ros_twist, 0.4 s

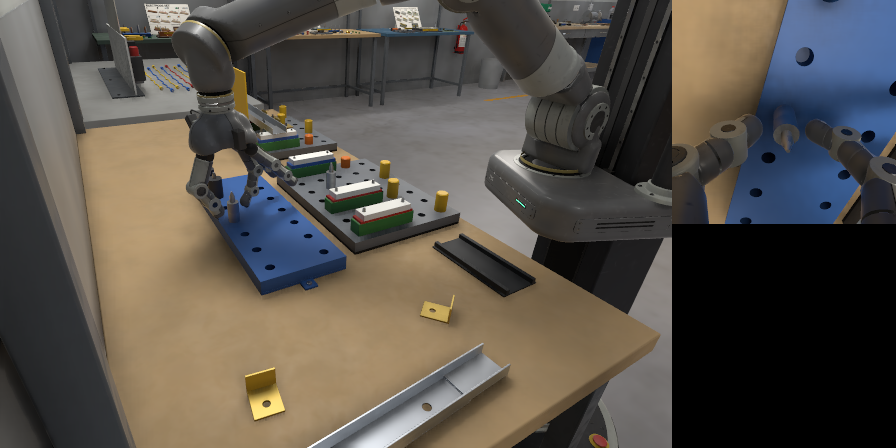R 712 23 928, -4 -3 -100, -79 -62 5, 37, tips 0 -31 176, 30 124 157, 0 29 177, -30 124 157. Base. Camera 614 757 1282, -12 -87 -48, -99 12 3

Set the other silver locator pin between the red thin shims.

twist: {linear: {x: -0.001, y: -0.001, z: -0.001}, angular: {x: 0.00, y: -0.01, z: 0.00}}
gripper: {position: 0.017}
thumb: {thumb_x: 0.000, thumb_y: 0.026, thumb_z: 0.000}
index: {index_x: 0.000, index_y: 0.000, index_z: 0.000}
middle: {middle_x: 0.000, middle_y: -0.028, middle_z: 0.000}
ring: {ring_x: 0.000, ring_y: 0.000, ring_z: 0.000}
cmd_vel: {linear: {x: 0.000, y: 0.000}, angular: {z: 0.000}}
